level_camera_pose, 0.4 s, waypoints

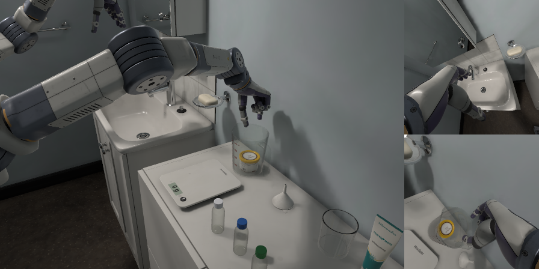R 157 434 859, 13 98 -13, 72 0 69, 33, tips 15 14 124, 15 80 126, 6 44 74, -10 40 66, -21 39 59. L -314 194 1079, 0 100 0, -61 0 -79, 96, tips 15 12 123, 21 -106 124, 4 -106 125, -13 -107 122, -28 -104 102. Camera 629, 0 49 87, 100 0 0
R539608465513598487572500569033t500500500i500500500m500500500r500500500l500500500 L421549520500600500439500421096t500500500i500500500m500500500r500500500l500500500

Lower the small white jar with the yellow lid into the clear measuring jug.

R533589454505600495572500569052t500484500i500516500l501500500
